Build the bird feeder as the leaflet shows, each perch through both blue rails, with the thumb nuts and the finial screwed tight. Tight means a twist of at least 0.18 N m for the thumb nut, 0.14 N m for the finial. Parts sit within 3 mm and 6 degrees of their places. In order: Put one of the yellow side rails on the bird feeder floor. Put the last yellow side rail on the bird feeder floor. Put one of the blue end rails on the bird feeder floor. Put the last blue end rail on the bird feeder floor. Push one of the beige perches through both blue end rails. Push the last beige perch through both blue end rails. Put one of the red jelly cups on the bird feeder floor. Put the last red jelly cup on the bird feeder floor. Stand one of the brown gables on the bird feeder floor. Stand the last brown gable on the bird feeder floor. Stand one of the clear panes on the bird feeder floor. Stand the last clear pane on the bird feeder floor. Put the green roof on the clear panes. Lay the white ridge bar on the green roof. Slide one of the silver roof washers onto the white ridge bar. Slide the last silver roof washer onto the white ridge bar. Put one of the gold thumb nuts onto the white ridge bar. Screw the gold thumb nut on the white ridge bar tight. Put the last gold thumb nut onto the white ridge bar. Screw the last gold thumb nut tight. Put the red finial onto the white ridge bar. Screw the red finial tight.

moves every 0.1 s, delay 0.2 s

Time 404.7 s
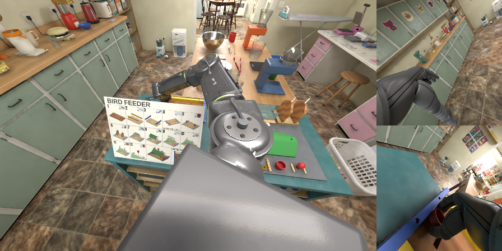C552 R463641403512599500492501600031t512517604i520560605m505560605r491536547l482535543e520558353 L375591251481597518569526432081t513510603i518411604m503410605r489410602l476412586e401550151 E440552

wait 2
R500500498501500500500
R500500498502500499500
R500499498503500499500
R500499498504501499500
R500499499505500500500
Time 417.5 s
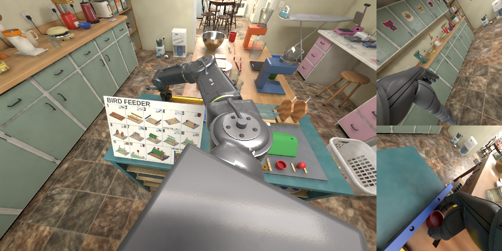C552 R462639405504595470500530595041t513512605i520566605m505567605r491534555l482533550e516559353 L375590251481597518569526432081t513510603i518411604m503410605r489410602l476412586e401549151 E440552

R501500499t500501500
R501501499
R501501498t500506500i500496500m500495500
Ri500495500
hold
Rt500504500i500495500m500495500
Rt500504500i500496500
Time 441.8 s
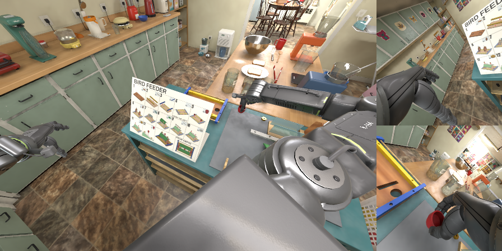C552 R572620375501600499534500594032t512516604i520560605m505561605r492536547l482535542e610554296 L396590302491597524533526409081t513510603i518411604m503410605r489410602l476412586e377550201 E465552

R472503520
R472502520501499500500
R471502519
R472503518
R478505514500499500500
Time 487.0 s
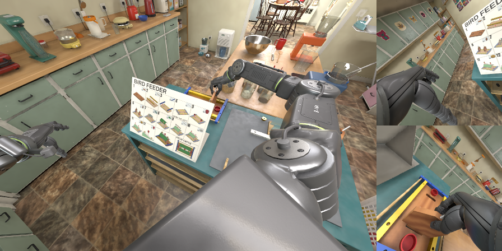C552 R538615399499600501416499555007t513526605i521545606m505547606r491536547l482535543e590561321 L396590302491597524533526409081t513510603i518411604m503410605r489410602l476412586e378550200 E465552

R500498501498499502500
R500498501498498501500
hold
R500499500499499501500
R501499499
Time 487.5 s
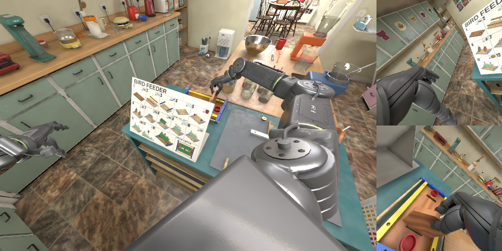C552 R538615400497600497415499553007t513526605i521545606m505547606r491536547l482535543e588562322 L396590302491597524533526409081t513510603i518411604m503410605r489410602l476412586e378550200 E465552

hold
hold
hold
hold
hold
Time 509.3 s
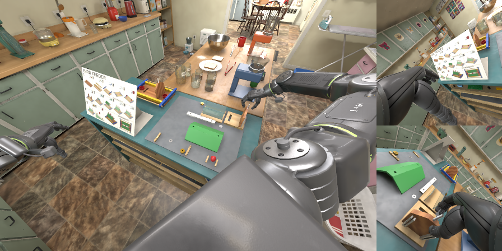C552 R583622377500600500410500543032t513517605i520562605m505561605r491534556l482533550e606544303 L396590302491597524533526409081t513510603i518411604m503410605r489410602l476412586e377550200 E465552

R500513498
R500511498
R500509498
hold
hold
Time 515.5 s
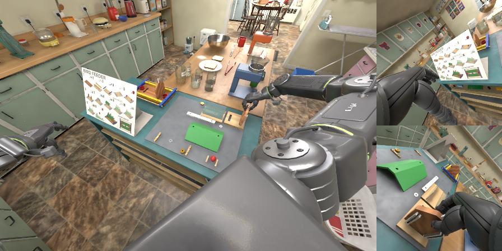C552 R583625377501600500409501542007t513528604i521547606m506547606r492535548l482534544e605546304 L396590302491597524533526409081t513510603i518411604m503410605r489410602l476412586e377550200 E465552

R500487499
R500485498
R500485498
R500485497
R500484497
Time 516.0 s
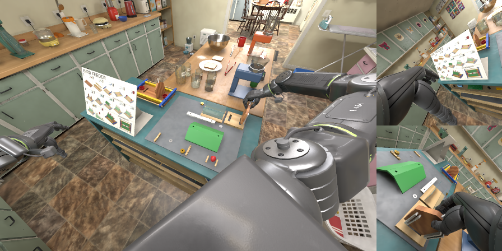C552 R583621377501600500409501542007t513528604i521547606m506547606r492535548l482534544e606544303 L396590302491597524533526409081t513510603i518411604m503410605r489410602l476412586e377550200 E465552

R499482498t503519493m498490495r500501499l500501499
R498480500500500501500
R498478501
R498476502
R498475501
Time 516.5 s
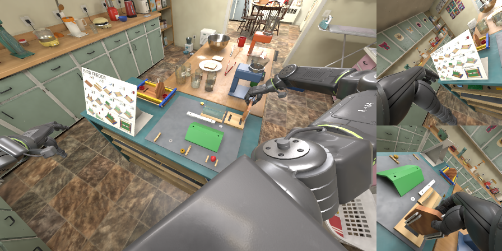C552 R583614377500600500409500542007t513528604i521547606m505547605r492535547l482535543e607542301 L396590302491597524533526409081t513510603i518411604m503410605r489410602l476412586e377550200 E465552

R497475500
R492478501500501500500
R488482503500502500500
R483485505500503500500
R481486505500503500500
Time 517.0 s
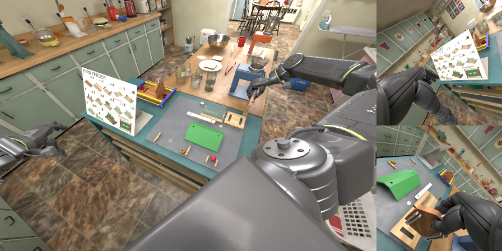C552 R582604378500600500409500542007t513528604i521547606m504547605r492536547l482535543e607539300 L396590302491597524533526409081t513510603i518411604m503410605r489410602l476412586e377550200 E465552

R480486505500503500500
R480486505501503500500
R481485505501503501500
R483485505501503501500
R484485505500503500500
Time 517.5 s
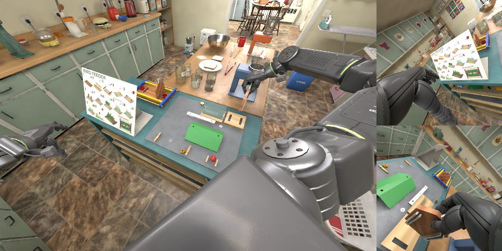C552 R574598381500600500411501546007t513528604i521547606m504547605r492536547l482535543e607539301 L396590302491597524533526409081t513510603i518411604m503410605r489410602l476412586e377550200 E465552

R483485506500503500500
R483486506500503500500t501519493m500492496
R483486506500503501500
R483486506500504501500
R483486506
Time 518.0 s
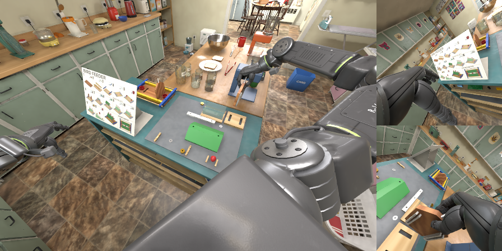C552 R566592384500600500414500550007t513528604i521547606m504547605r492536547l482535543e605540303 L396590302491597524533526409081t513510603i518411604m503410605r489410602l476412586e377550200 E465552

R482486506501503500500
R482486505501503500500
R485487504
R489490502500502500500
R494494501
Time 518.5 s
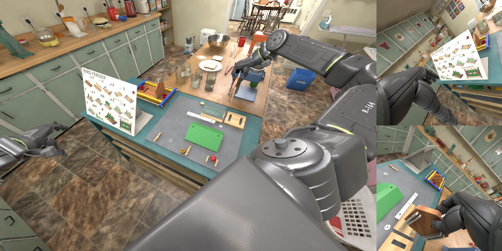C552 R559586387500600500416500555007t513528604i521547606m504547605r492536547l482535543e604542306 L396590302491597524533526409081t513510603i518411604m503410605r489410602l476412586e377550200 E465552

hold
hold
hold
hold
hold
hold
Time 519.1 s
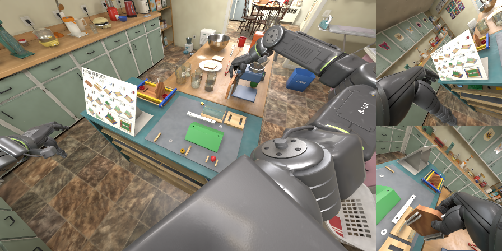C552 R556584388500600500417500556007t513528604i521547606m504547605r492536547l482535543e603544308 L396590302491597524533526409081t513510603i518411604m503410605r489410602l476412586e378550200 E465552

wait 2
B502501500
B506503501
B512505503
B519508505
B526511506
B533514507
B538516508
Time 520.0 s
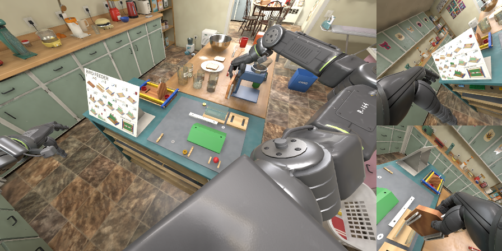C552 R555584389500600500417500556007t513528604i521547606m504547605r492536547l482535543e601544309 L395590303491597524533526409081t513510603i518411604m503410605r489410602l476412586e376550201 E465552

B543518509
B547520510
B551522512
Rt500519493i497489496 B555523512
R499498498 B557524513
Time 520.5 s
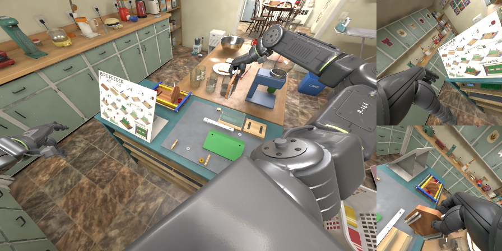C552 R555584389500600500417500556007t513528604i521547606m504547605r492536547l482535543e602544308 L395590302491597524533526409081t513510603i518411604m503410605r489410602l476412586e377550200 E465552

B559525513
B560526513
B560526513
B559526513
B558525513
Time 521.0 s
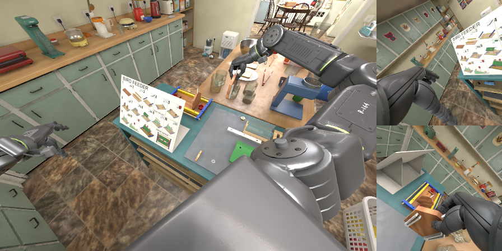C552 R556584388500600500417500556007t512528604i520547606m504547605r492536547l482535543e602544308 L396590302491597524533526409081t513510603i518411604m503410605r489410602l476412586e377550200 E465552

B556524513
B553523512
B550521511
B546519510
B540517509
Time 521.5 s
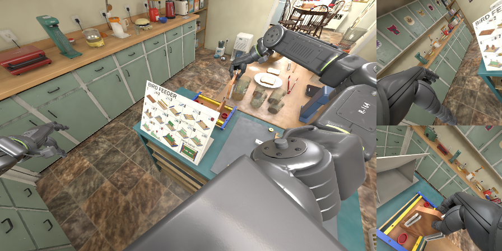C552 R556584388500600500417500556007t512528604i520547606m504547605r492536547l482535543e603543307 L396590302491597524533526409081t513510603i518411604m503410605r489410602l476412586e378550200 E465552

B535515508
B529513506
B523510505
B516507504
B510504502
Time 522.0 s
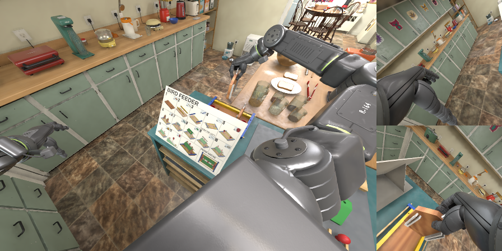C552 R556583388500600500417500556007t512528604i520547606m504547606r492536547l482535543e604543307 L396590302491597524533526409081t513510603i518411604m503410605r489410602l476412586e378550199 E465552

hold
hold
hold
hold
hold
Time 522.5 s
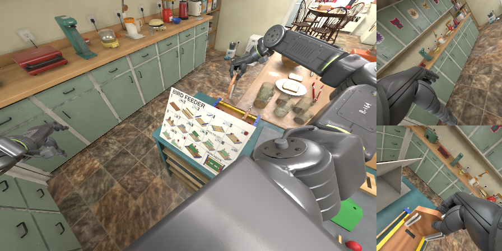C552 R556583388500600500417500556007t512528604i520547606m504547606r492536547l482535543e603543307 L396590302491597524533526409081t513510603i518411604m503410605r489410602l476412586e378550200 E465552

R498503500
R499507501500501500500t503519493
R501514503499501501500
R502520505499502501500
R501523507499502501500
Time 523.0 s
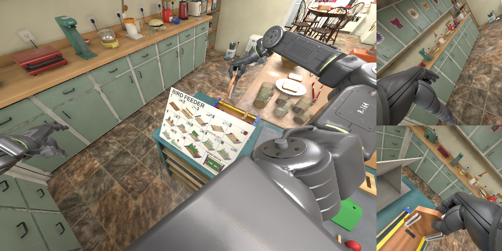C552 R556585389500600500417500556007t512528604i520547606m504547606r492536547l482535543e603544308 L396590302491597524533526409081t513510603i518411604m503410605r489410602l476412586e378550200 E465552

R500525508499502501500
R499524508499502501500
R499523508500502502500
R499524508500503502500
R500525509
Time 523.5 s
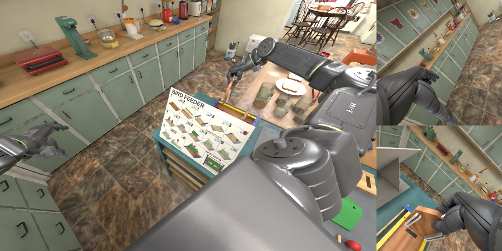C552 R556595392498600497419500558007t512528604i520547606m504547605r492536547l482535543e600548311 L396590302491597524533526409081t513510603i518411604m503410605r489410602l476412586e377550200 E465552

R500525508499502501500
R501524507499502501500
R501520504
R501517501
R500514499
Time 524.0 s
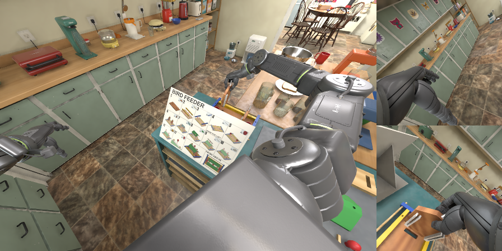C552 R556607397495600496421498561007t512528604i520547606m504547605r492536547l482535543e597554315 L396590302491597524533526409081t513510603i518411604m503410605r489410602l476412586e377550200 E465552

R500514499
R500514499
R500515499
R499515499
R499515500
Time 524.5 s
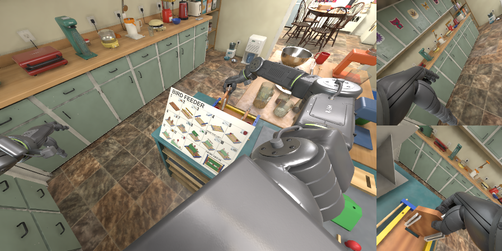C552 R556614398495600496421498562007t512528604i520547606m504547605r492536547l482535543e596557316 L396590302491597524533526409081t513510603i518411604m503410605r489410602l476412586e378550200 E465552

R499515500
R499514500
R499511499
R499507499
hold
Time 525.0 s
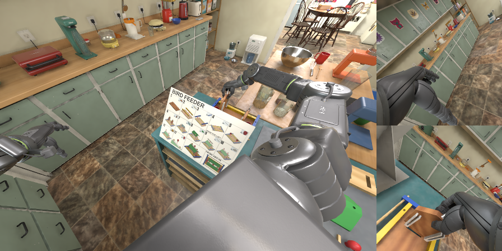C552 R556621398495600496421498562007t512528604i520547606m504547605r492536547l482535543e594560317 L396590302491597524533526409081t513510603i518411604m503410605r489410602l476412586e378550200 E465552

R500500498
hold
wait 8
R499500499
R499501499
R499502499500499501500
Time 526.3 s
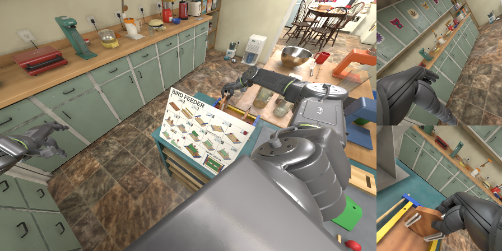C552 R556624398495600496421498562007t512528604i520547606m504547605r492536547l482535543e594561317 L396590302491597524533526409081t513510603i518411604m503410605r489410602l476412586e378550200 E465552

hold
R500502498
R500502498
R499502498
R499501499
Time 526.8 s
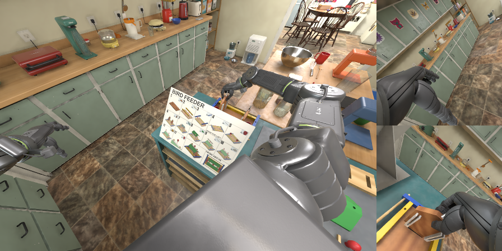C552 R555625398494600496421498561007t512528604i520547606m504547605r492536547l482535543e593562318 L396590302491597524533526409081t513510603i518411604m503410605r489410602l476412586e378550200 E465552

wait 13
R500499498
hold
R500500498t501519493i498489495
hold
R500500498
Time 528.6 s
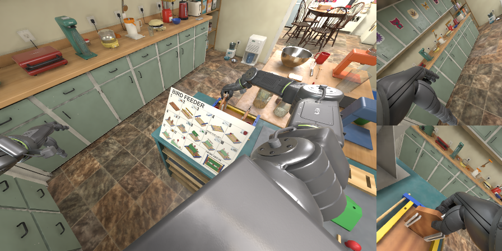C552 R555626398494600496421498561007t512528604i520547606m504547605r492536547l482535543e593563318 L396590302491597524533526409081t513510603i518411604m503410605r489410602l476412586e378550200 E465552

R500500498
hold
hold
hold
hold
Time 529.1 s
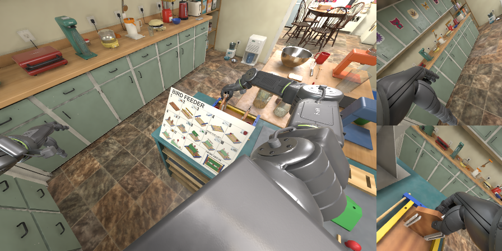C552 R555626398494600496421498561007t511528604i520546605m504547606r492536547l482535543e593563318 L396590302491597524533526409081t513510603i518411604m503410605r489410602l476412586e378550200 E465552

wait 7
R500499499t503519493
hold
R501499499
R501499500500501500500
hold
R500498499500501499500
R500499499500501499500
hold
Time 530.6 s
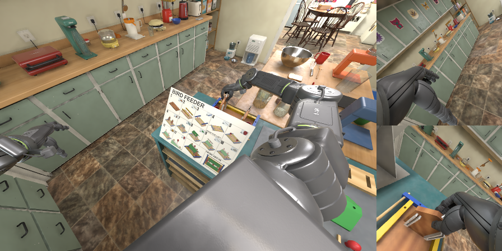C552 R556627399494600496421498562007t512528604i520546605m504547606r492536547l482535543e592563318 L396590302491597524533526409081t513510603i518411604m503410605r489410602l476412586e378550200 E465552

R500499499500501500500
hold
hold
R500498498
hold
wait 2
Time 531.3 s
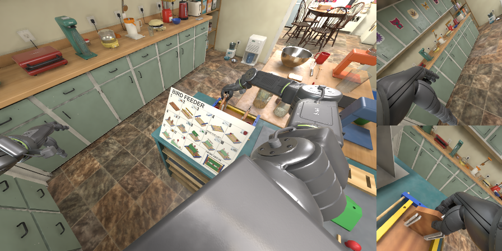C552 R556627399495600496422499563007t512528604i520546605m504547606r492536547l482535543e592563318 L396590302491597524533526409081t513510603i518411604m503410605r489410602l476412586e378550200 E465552

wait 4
R499499499501501499500
hold
hold
R499498498500500499500
R499499498
R499499497501500499500
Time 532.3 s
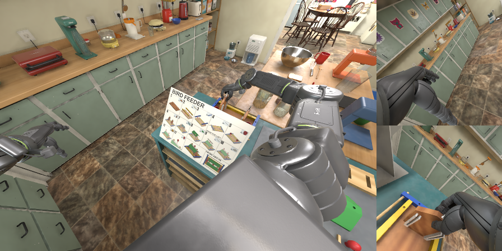C552 R556627399496600496423499563007t512528604i520546605m504547606r492536547l482535543e593563318 L396590302491597524533526409081t513510603i518411604m503410605r489410602l476412586e378550200 E465552

R498500496502500498500
R498500495503500498500
R498500496
R498501496502500499500
R498501496502500499500
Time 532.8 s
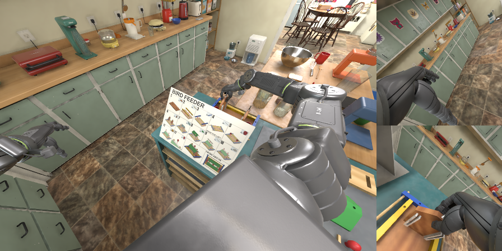C552 R555627398498600499423499563007t512528604i520546605m504547606r492536547l482535543e594562317 L396590302491597524533526409081t513510603i518411604m503410605r489410602l476412586e378550200 E465552

R498500496502500498500
hold
hold
Rt504519493m500491495
hold
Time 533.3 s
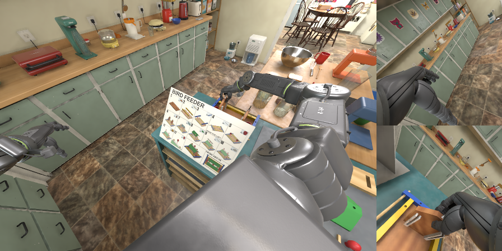C552 R554628397500600501423499563007t512528604i520546605m504547606r492536547l482535543e595561317 L396590302491597524533526409081t513510603i518411604m503410605r489410602l476412586e378550200 E465552

hold
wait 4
R500500498
hold
R500501498
R500502498
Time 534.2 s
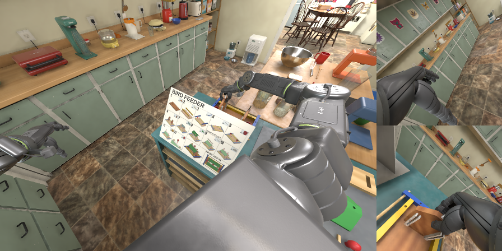C552 R554628397500600501423499563007t513527604i520546605m505547605r492536547l482535543e595561317 L396590302491597524533526409081t513510603i518411604m503410605r489410602l476412586e378550200 E465552

R500502498
R500502499
R500502499
hold
R501501498
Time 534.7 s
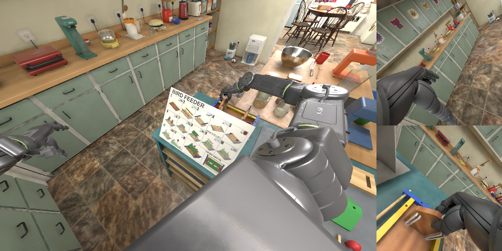C552 R554629397500600501423499563007t513527604i520546605m505547605r492536547l482535543e594561317 L396590302491597524533526409081t513510603i518411604m503410605r489410602l476412586e378550200 E465552

R501502498
R501502498
R500502498
hold
R500502498
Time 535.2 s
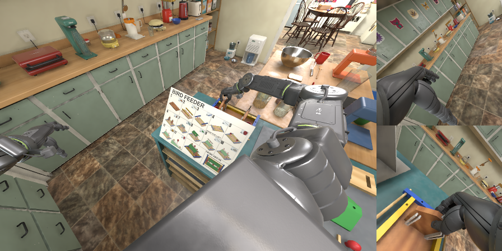C552 R555630397500600501423499563007t513527604i520546605m505547605r492536547l482535543e594562317 L396590302491597524533526409081t513510603i518411604m503410605r489410602l476412586e378550200 E465552

hold
R500503498
hold
R500504498
hold
R500504499
hold
hold
Rt502520492i497490496m500492496
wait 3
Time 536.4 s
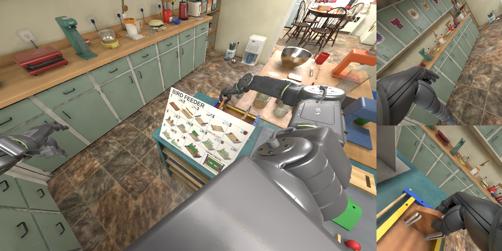C552 R555631398500600501423499563007t512528604i519547605m505547605r492536547l482535543e594562318 L396590302491597524533526409081t513510603i518411604m503410605r489410602l476412586e378550201 E465552

Ri499491497m500492497
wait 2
R501503498
R501502498t502515495i499492497m499494497
Rt501505499i500497499m500498499
Rt500499500i500501500m500501500
Rt500499500m500501500
Rt500498500i499502500m500502500
Rt500498500i499502500m500502500
Rt500494500i500507500m500507500r500500501l500499501
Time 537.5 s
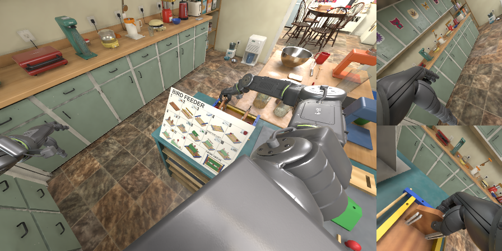C552 R555631397500600501423499563010t512526604i519549606m506550606r492536547l482535543e594562317 L396590302491597524533526409081t513510603i518411604m503410605r489410602l476412586e378550200 E465552

Rt500490500i500512500m500511500r500498503
Rt500492500i501511499m499510499r500499505l500498504
Rt500496500r500499503
Ri501502500m499502500r500500502l501498503
Rr500500502l501500504
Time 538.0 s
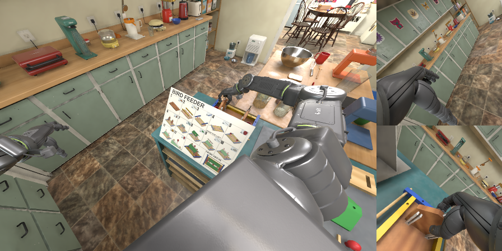C552 R555631397500600501423499563031t512517604i519561605m506561605r492534551l482533545e594562317 L396590302491597524533526409081t513510603i518411604m503410605r489410602l476412586e378550200 E465552

hold
hold
Rr500500502l500500501
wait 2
Rr500500501
hold
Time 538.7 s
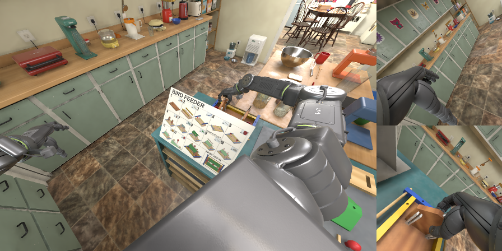C552 R555631397500600501423499563032t512517604i520562606m505562605r492534555l482533550e594562317 L396590302491597524533526409081t513510603i518411604m503410605r489410602l476412586e378550200 E465552

hold
R500498499
R500497499
R500496499
R500494499
R500492499
R500490499
R500489499
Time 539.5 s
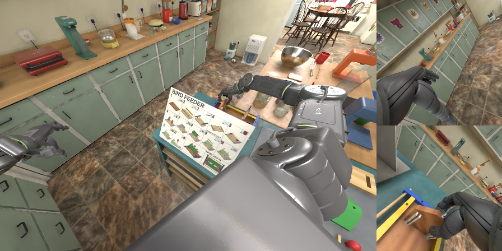C552 R555630397500600501423499563032t512517604i520562606m505562605r492534555l482533550e594562317 L396590302491597524533526409081t513510603i518411604m503410605r489410602l476412586e378550200 E465552

R500490498
R500490498
R499485498
R499480498
R499476498
